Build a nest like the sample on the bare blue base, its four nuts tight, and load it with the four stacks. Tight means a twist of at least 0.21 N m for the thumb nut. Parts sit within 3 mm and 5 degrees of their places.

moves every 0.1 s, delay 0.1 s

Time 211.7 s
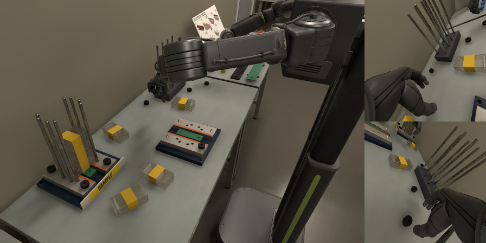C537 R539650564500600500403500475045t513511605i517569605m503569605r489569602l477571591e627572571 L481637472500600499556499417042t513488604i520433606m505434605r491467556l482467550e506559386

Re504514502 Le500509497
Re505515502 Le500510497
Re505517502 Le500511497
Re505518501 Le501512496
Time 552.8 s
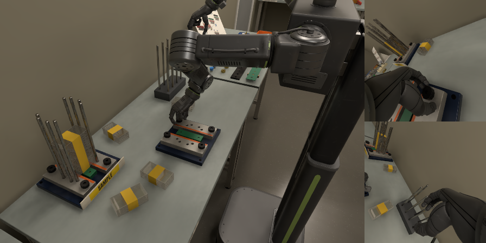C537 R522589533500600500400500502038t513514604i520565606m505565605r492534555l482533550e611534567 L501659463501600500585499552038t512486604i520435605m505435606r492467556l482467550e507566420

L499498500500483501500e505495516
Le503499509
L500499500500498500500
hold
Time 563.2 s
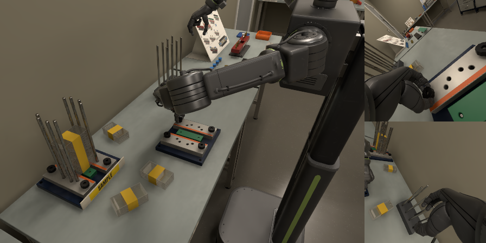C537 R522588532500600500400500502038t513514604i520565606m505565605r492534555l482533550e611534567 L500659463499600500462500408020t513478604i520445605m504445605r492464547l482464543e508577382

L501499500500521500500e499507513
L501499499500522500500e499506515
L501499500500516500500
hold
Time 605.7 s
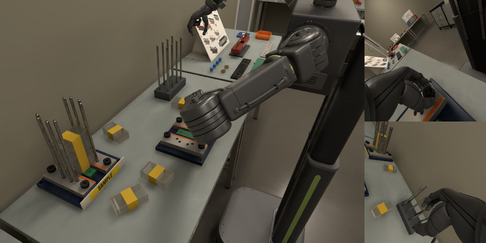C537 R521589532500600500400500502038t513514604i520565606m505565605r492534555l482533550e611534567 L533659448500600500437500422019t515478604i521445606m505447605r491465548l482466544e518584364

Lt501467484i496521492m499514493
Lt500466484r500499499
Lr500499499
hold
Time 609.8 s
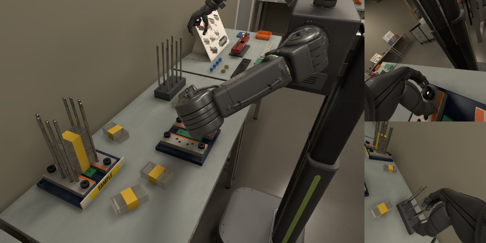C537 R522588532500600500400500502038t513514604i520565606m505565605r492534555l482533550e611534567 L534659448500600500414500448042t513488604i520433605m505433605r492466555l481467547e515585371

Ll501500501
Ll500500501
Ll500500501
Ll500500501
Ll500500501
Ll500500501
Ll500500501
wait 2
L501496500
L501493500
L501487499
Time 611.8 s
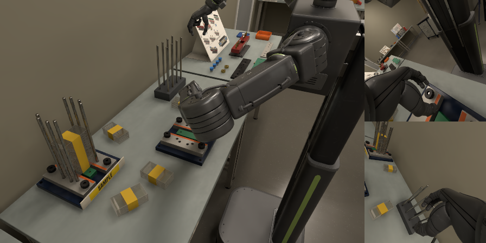C537 R522589532500600500400500502038t513514604i520565606m505565605r492534555l482533550e611534567 L532650440500600500425500434043t513488604i520433605m505433605r492466555l482467550e519578359

L493496469500480500500
L492496469500480500500
L493496469500480500500
L493495469500480500500
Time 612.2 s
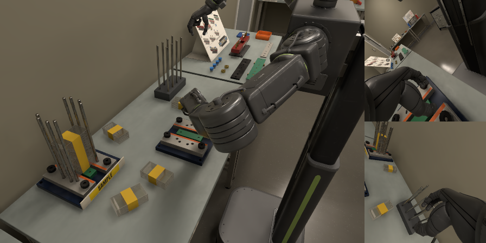C537 R522588532500600500400500502038t513514604i520565606m505565605r492534555l482533550e611534567 L529648429499600501443500418043t513488604i520433605m505433605r492466555l482467550e528573346

L494495469500480500500
L494495470499480500500
L495497472499481500500
L496499474500481500500
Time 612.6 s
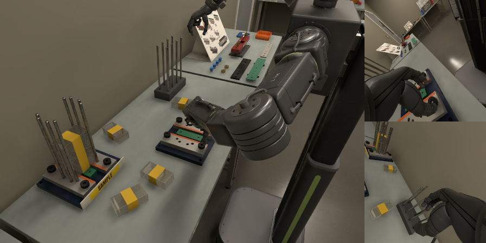C537 R522588532500600500400500502038t513514604i520565606m505565605r492534555l482533550e611534567 L526647419499600500464500407043t513489604i520433605m505433605r492466555l482467550e539568337

L497502475500480500500
L498503476500480500500
L498504476500480500500
L498504476500480500500
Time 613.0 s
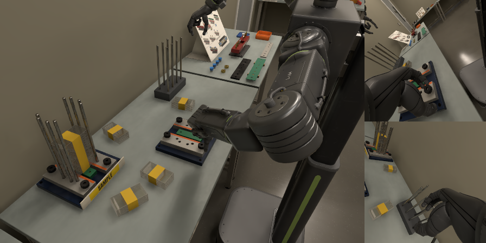C537 R521588532500600500400500502038t513514604i520565606m505565605r492534555l482533550e611534567 L525647410499600500487500401043t513489604i520433605m505433605r492466555l482467550e548563331

L498504476500480500500
L498505476500480500500
L498505476500480500500
L497505476500480501500
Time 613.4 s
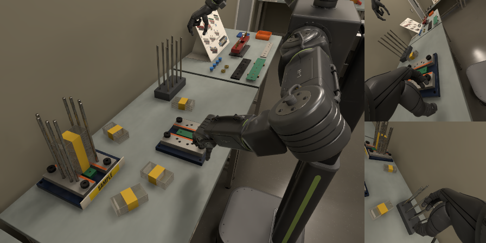C537 R522588532500600500400500502038t513514604i520565606m505565605r492534555l482533550e611534567 L524649401500600500511500401043t513489604i520433605m505433605r492466555l482467550e555559328

L498504477499481500500e516493495
L498504477499480500500e517495495
L498504477499480500500
L498504477500480500500
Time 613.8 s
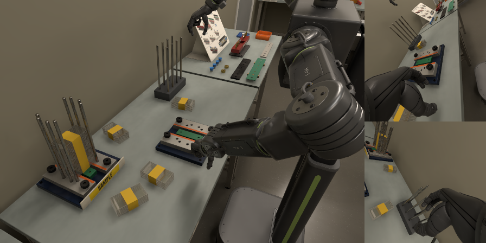C537 R521588532500600500400500502038t513514604i520565606m505565605r492534555l482533550e611534567 L523650393500600500535500406043t513489604i520433605m505433605r492466555l482467550e560556327

L498504476500480501500
L498504476500480501500
L499504476500480500500
L499504477500481500500
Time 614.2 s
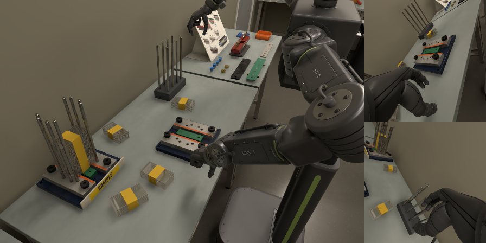C537 R521589532500600500400500502038t513514604i520565606m505565605r492534555l482533550e611534567 L522652385499600499556500417043t513489604i520433605m505433605r492466555l482467550e569557325

L499504479500482500500
L499503484500486500500
L500502489500490500500
L501501494500494500500
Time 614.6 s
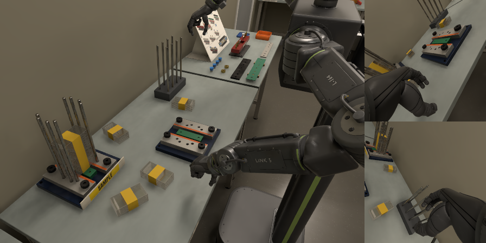C537 R522588532500600500400500502038t513514604i520565606m505565605r492534555l482533550e611534567 L521654378500600500572500431043t513489604i520433605m505433605r492466555l482467550e579561324

hold
L501500499
hold
hold
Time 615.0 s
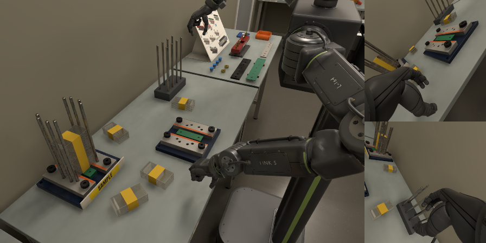C537 R521588532500600500400500502038t513514604i520565606m505565605r492534555l482533550e611534567 L521654376500600500576500435043t513489604i520433605m505433605r492466555l482467550e582563324

R496501499500499500500t500505500i500494500m500495500
R489503498500498500500
R478505496500496500500t500505500m500495500
R468507494500495500500i500497499m500498499
R461508493500493500500t500508499i500495499m500496499r500500499l500501498
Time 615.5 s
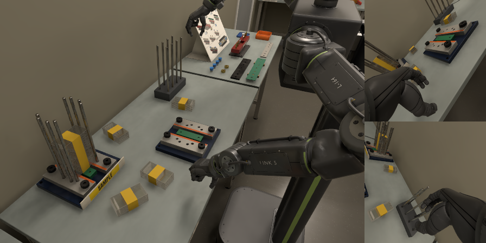C537 R518589532500600500400500500028t513519604i520559606m505560605r492534555l482533550e607534566 L521654376500600500576500435043t513489604i520433605m505433605r492466555l482467550e582563324

R457509493500492501500t500501500i500499500m500499500r500500501l500501500
R455510493500492501500i500501500r500500501e459506484
R454510492500493501500l500500501
R457512492500494501500
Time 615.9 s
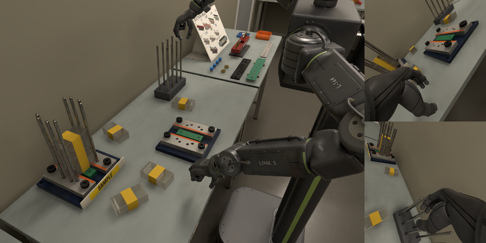C537 R503593529501600500400501491023t513522604i520557605m505558605r492534556l482533550e594535562 L521654376500600500576500435043t513489604i520433605m505433605r492466555l482467550e582563324

R461513493500495501500i500501500
R471512495
R480510497500498501500
R490506499
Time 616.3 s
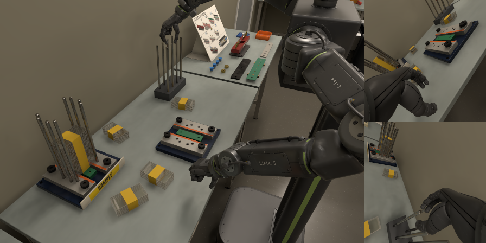C537 R489597526501600500401501485025t513520604i520558605m505558605r492534556l482533550e581540556 L521654376500600500576500435043t513489604i520433605m505433605r492466555l482467550e582563324

R497502500
hold
hold
hold
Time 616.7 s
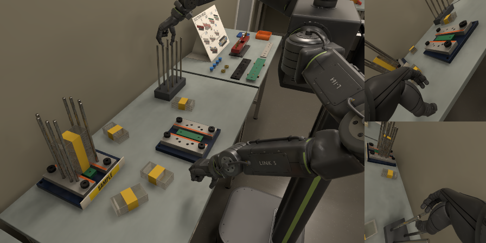C537 R486599526501600500401501484025t513520604i520559605m505558605r492534556l482533550e579541555 L521654376500600500576500435043t513489604i520433605m505433605r492466555l482467550e582563324

R501502500
R501504500
R502509500
R502512501
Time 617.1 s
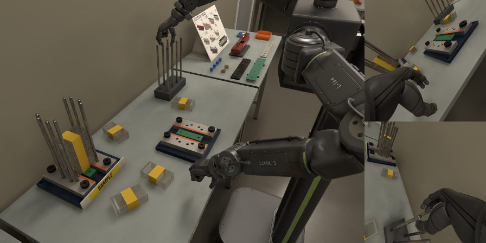C537 R486600526501600500401501484025t513520604i520559605m505558605r492534556l482533550e579542554 L521654376500600500576500435043t513489604i520433605m505433605r492466555l482467550e582563324

R502514501
R501514501e497504499
R501512501
R501509501
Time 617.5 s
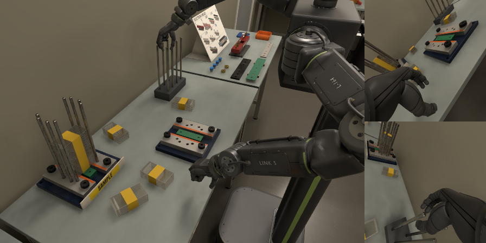C537 R486605526501600500401501484025t513520604i520559605m505558605r492534556l482533550e578544555 L521654376500600500576500435043t513489604i520433605m505433605r492466555l482467550e582563324

hold
hold
hold
Rt500503500i500498500m500497500
Rt500505500i500496500m500495500
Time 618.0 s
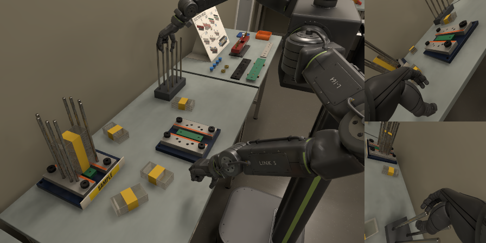C537 R486606526501600500401501484025t513520604i520559605m505558605r492534556l482533550e578544554 L521654376500600500576500435043t513489604i520433605m505433605r492466555l482467550e582563324

Rt500505500i500495500
Rt500504500i500495500m500495500
Rt500504500i500495500m500495500
Rt500504500i500495500m500495500
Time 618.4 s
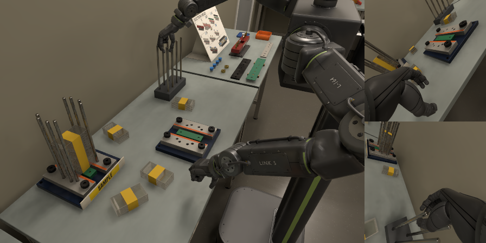C537 R486606526501600500401501484014t513526604i520553605m505552605r492534556l482533550e578544554 L521654376500600500576500435043t513489604i520433605m505433605r492466555l482467550e582563324

Rt500504500i500495500m500495500
Rt500504500i500495500m500495500
Rt500504500i500495500m500495500
Ri500495500m500495500
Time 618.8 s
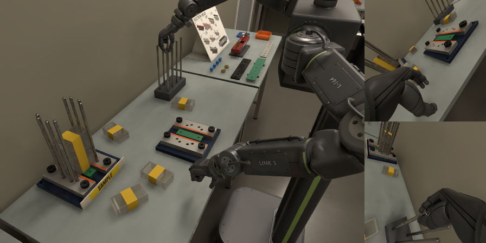C537 R486606526501600500401501484004t513530605i520547606m505547606r492534556l482533550e578544554 L521654376500600500576500435043t513489604i520433605m505433605r492466555l482467550e582563324

Rt500503499i500499499m500499499
Rt500508497i499498498m500498498r500500498l500500499
Rt501513495i499496498m500496497l500500498
Ri499495498m500494497r500500497
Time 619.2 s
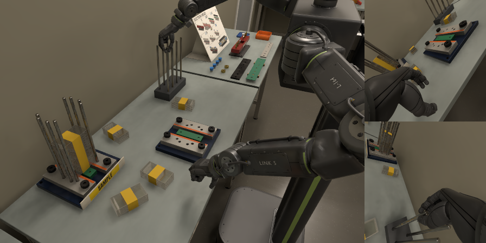C537 R486606526501600500401501484002t513531604i520546605m505546605r492534555l482533550e578544554 L521654376500600500576500435043t513489604i520433605m505433605r492466555l482467550e582563324

Ri498494498l501500498
Ri498494498r500500498l501500498
Rr500500498
R502497500r500500498l500500498
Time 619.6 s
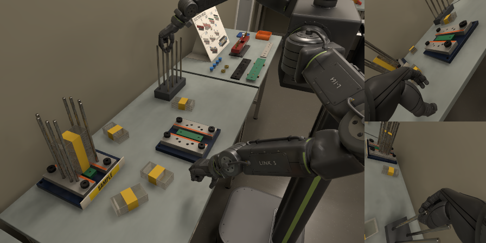C537 R486606526501600500401501484001t514533604i520546605m505545605r492534552l483533547e578544554 L521654376500600500576500435043t513489604i520433605m505433605r492466555l482467550e582563324

R502495501
R502491500r500500498l500500498
R502489500
R502487500
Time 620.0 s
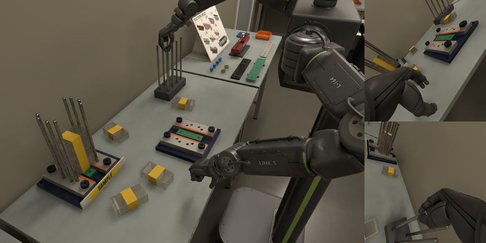C537 R486605526500600500401500484001t514533604i520546605m505545605r492534550l482533545e578544555 L521654376500600500576500435043t513489604i520433605m505433605r492466555l482467550e582563324

R502487500r500501498l500501498
R502488500
R502491501
R502494501
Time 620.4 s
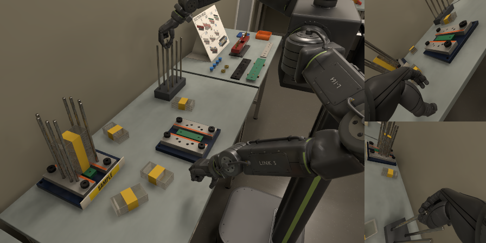C537 R486601526500600500401500484001t514532604i520546605m505545605r492535548l482534543e578542555 L521654376500600500576500435043t513489604i520433605m505433605r492466555l482467550e582563324

Rt500511496r499501499l500501500
hold
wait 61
R501497500
R501495500
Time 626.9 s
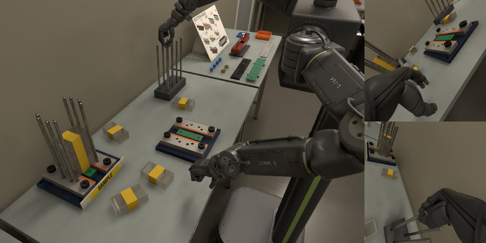C537 R486600526500600500401500484001t514533604i520546605m505545605r491535547l482535543e579542555 L521654376500600500576500435043t513489604i520433605m505433605r492466555l482467550e582563324

R501491500
R502488500
R502485500
R502484500
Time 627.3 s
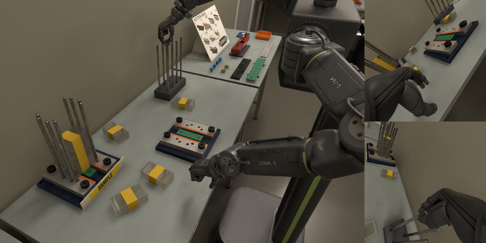C537 R486597526500600500401500484001t514533604i520546605m505545605r491535547l482535543e579541555 L521654376500600500576500435043t513489604i520433605m505433605r492466555l482467550e582563324

R502484501
R502485501
R502488501e501494498
R501492500e500495498
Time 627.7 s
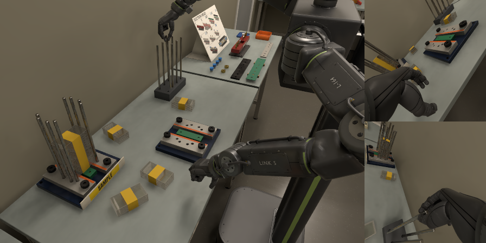C537 R486592526500600500401500484000t514533604i520546606m505545605r491535547l482535543e579539555 L521654376500600500576500435043t513489604i520433605m505433605r492466555l482467550e582563324

R501495500e500497498
Re500499499
hold
hold
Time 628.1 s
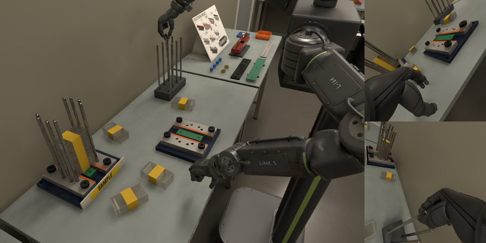C537 R486591526500600500401500484000t514533604i520546606m505545605r491535547l482535543e580538554 L521654376500600500576500435043t513489604i520433605m505433605r492466555l482467550e582563324

hold
hold
hold
hold
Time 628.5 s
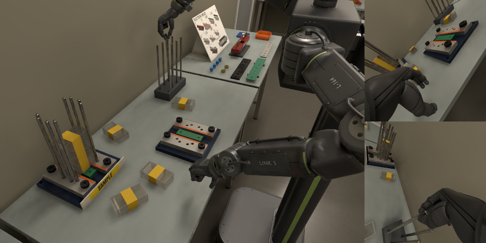C537 R486591526500600500401500484000t514533604i520546606m505545605r491535547l482535543e580538554 L521654376500600500576500435043t513489604i520433605m505433605r492466555l482467550e582563324

hold
hold
hold
R502499497
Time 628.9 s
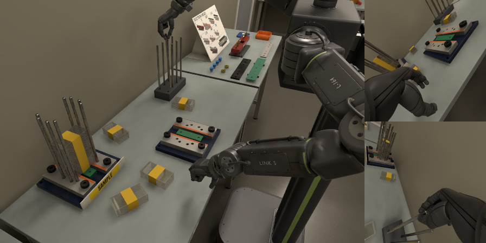C537 R486591526500600500401500484000t514533604i520546606m505545605r491535547l482535543e580538554 L521654376500600500576500435043t513489604i520433605m505433605r492466555l482467550e582563324

R503499494
R504499489500499501500
R505499484500498501500
R506499478500497501500
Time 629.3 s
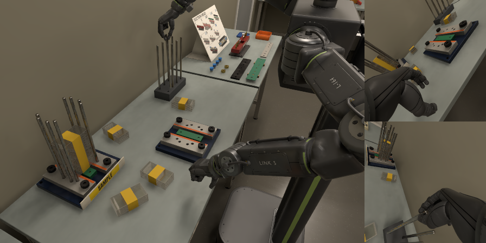C537 R486591524500600500401500483000t514533604i520546606m505545605r491535547l482535543e579538554 L521654376500600500576500435043t513489604i520433605m505433605r492466555l482467550e582563324

R507499473499497500500
R507499468499496500500
R508499463499495500500e493492490
R508499457500495501500
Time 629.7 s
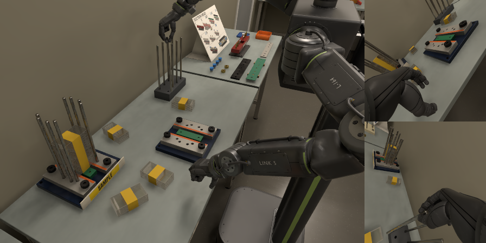C537 R488591514500600500402500480000t514533604i520546606m505545605r491535547l482535543e578536552 L521654376500600500576500435043t513489604i520433605m505433605r492466555l482467550e582563324

R509498453500495501500
R510498450500494501500
R511498449499494501500
R511499450499494501500e486491481
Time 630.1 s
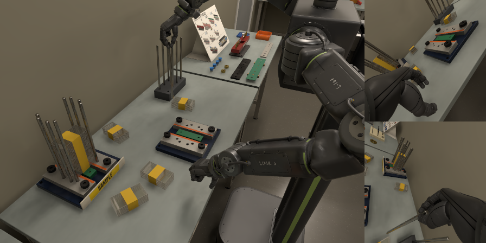C537 R491591497499600500404499473000t514533604i520546606m505545605r491535547l482535543e575533547 L521654376500600500576500435043t513489604i520433605m505433605r492466555l482467550e582563324

R511499451499494501500e486490479
R510499451500494501500
R510498451500494501500
R510498450499494501500
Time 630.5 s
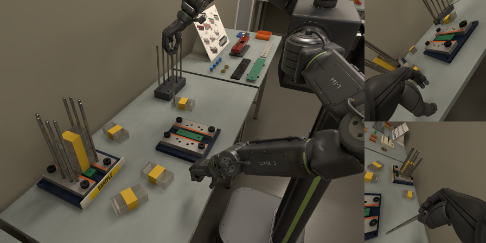C537 R494591480498600499406498466000t514533604i520546606m505545605r491535547l482535543e570530541 L521654376500600500576500435043t513489604i520433605m505433605r492466555l482467550e582563324

R510499450499494501500
R511500449499494500500e484495470
R510499449500494501500
R510500450500495501500
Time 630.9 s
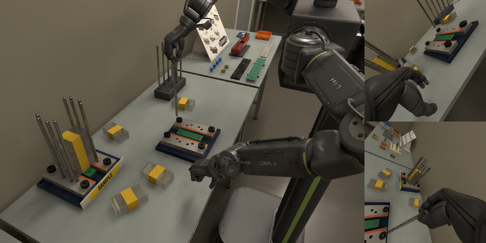C537 R497591463497600499408497460000t514533604i520546606m505545605r491535547l482535543e565528532 L521654376500600500576500435043t513489604i520433605m505433605r492466555l482467550e582563324

R509502452499495501500
R509504456499496501500
R508506460499496501500
R508506465500496501500e487514479
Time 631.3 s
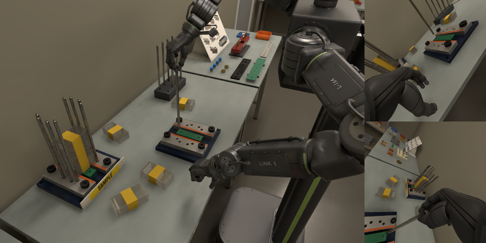C537 R499592446496600498411496455000t514533604i520546606m505545605r491535547l482535543e560528521 L521654376500600500576500435043t513489604i520433605m505433605r492466555l482467550e582563324

R507505469e486520484
R507504475499498500500e487524489
R505504480499499500500e489523491
R505505486e491520494
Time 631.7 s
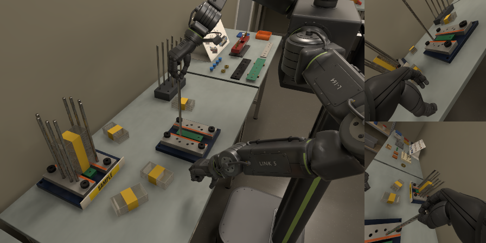C537 R501594435496600498412496452000t514533604i520546606m505545605r491535547l482535543e556533515 L521654376500600500576500435043t513489604i520433605m505433605r492466555l482467550e582563324

R504504491e493516495
R504502495e496510497
hold
hold
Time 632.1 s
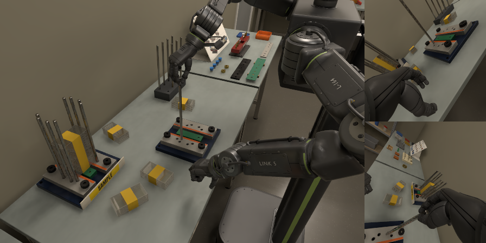C537 R502596432496600498413496452000t514533604i520546606m505545605r491535547l482535543e553539513 L521654376500600500576500435043t513489604i520433605m505433605r492466555l482467550e582563324

hold
hold
hold
hold
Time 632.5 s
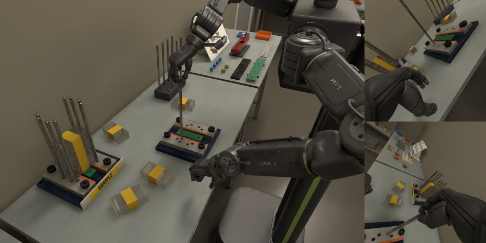C537 R502596432496600498413496452000t514533604i520546606m505545605r491535547l482535543e553539513 L521654376500600500576500435043t513489604i520433605m505433605r492466555l482467550e582563324

hold
hold
hold
hold
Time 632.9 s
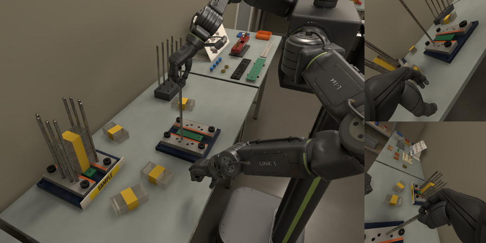C537 R502596432496600498413496452000t514533604i520546606m505545605r491535547l482535543e553539513 L521654376500600500576500435043t513489604i520433605m505433605r492466555l482467550e582563324

R500499501
R499500501e498508500
R497501501e496513500
R496502501e496515500
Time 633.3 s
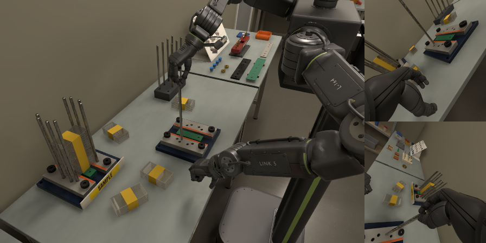C537 R502596432496600498413496452000t514533604i520546606m505545605r491535547l482535543e553540513 L521654376500600500576500435043t513489604i520433605m505433605r492466555l482467550e582563324

R496502501e496514500
R498501501e497512500
Re498508500
R501499501
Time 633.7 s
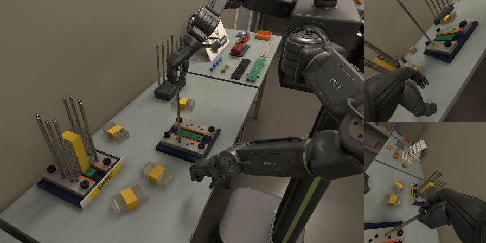C537 R500597432496600498413496452000t514533604i520546606m505545605r491535547l482535543e552544514 L521654376500600500576500435043t513489604i520433605m505433605r492466555l482467550e582563324

hold
hold
hold
hold
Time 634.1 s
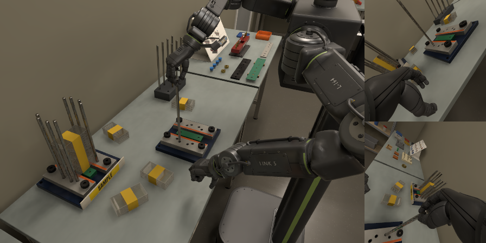C537 R500597432496600498413496452000t514533604i520546606m505545605r491535547l482535543e552545514 L521654376500600500576500435043t513489604i520433605m505433605r492466555l482467550e582563324

hold
hold
hold
R502500501
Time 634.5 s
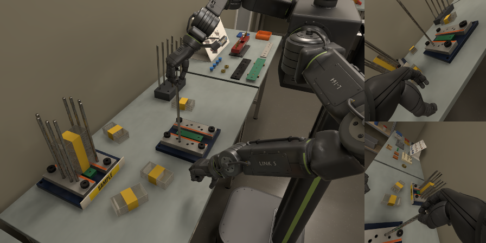C537 R500597432496600498413496452000t514533604i520546606m505545605r491535547l482535543e552545514 L521654376500600500576500435043t513489604i520433605m505433605r492466555l482467550e582563324

R501501501e499508500
R502503502e498513501
R502504502e498516501
R502505502e498515501
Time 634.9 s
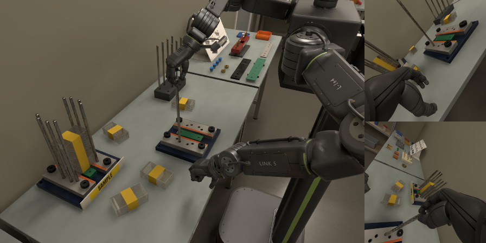C537 R500598432496600498413496452000t514533604i520546606m505545605r491535547l482535543e552547514 L521654376500600500576500435043t513489604i520433605m505433605r492466555l482467550e582563324

R503505501e498514501
R504505501e498513500
R505505500e499513501
R506505500
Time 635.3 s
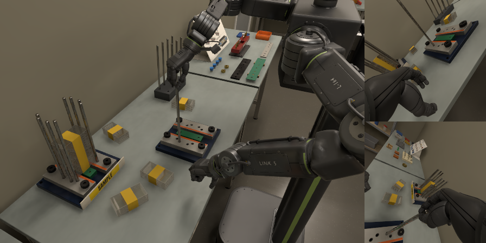C537 R500600433496600498413496452000t513536603i520546605m505542604r491536547l482535543e551552515 L521654376500600500576500435043t513489604i520433605m505433605r492466555l482467550e582563324

R506504500
R506503500
R505502501
hold
